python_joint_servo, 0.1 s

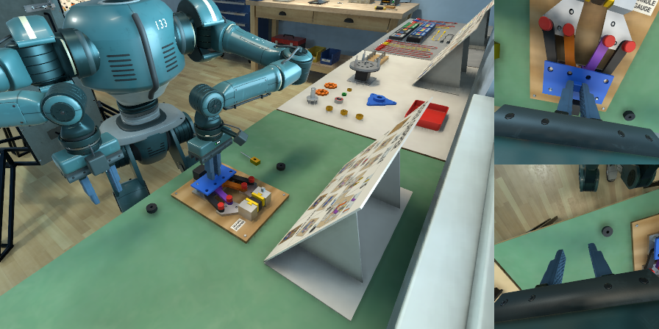R joints 93 63 -97 135 -92 86 -118, 320 -219 937, 0 0 -100, -16 99 0, 41. L joints 77 24 -90 113 -102 89 104, 353 34 880, -2 -1 -100, 25 -97 0, 13. Torso joints 384. Base. Camera 873 -245 1352, -63 48 -61, 62 79 -2
right.servo_j([1.631, 1.107, -1.691, 2.357, -1.600, 1.501, -2.056])
right.gripper.move(0.041)
left.servo_j([1.344, 0.413, -1.569, 1.971, -1.776, 1.561, 1.811])
left.gripper.move(0.013)
torso.move(0.384)
base.move(0.000, 0.000, 0.000)

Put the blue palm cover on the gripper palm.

left.servo_j([1.335, 0.413, -1.577, 1.968, -1.788, 1.553, 1.809])
left.gripper.move(0.000)
